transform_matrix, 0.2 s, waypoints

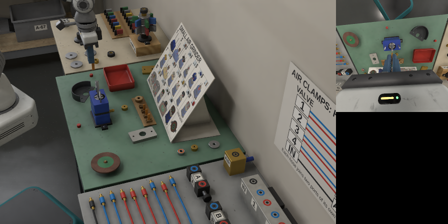R 327 -248 273, 1 0 -100, 49 87 0, 3. Base. Camera -528 -1378 1128, 59 52 -62, 67 -74 1
matrix: -0.871 0.492 0.009 0.327 0.492 0.871 -0.002 -0.248 -0.009 0.003 -1.000 0.273; gripper: 0.003
base: 0.000 0.000 0.000

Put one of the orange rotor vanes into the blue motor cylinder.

matrix: -0.871 0.491 0.003 0.321 0.491 0.871 0.001 -0.246 -0.002 0.002 -1.000 0.228; gripper: 0.000
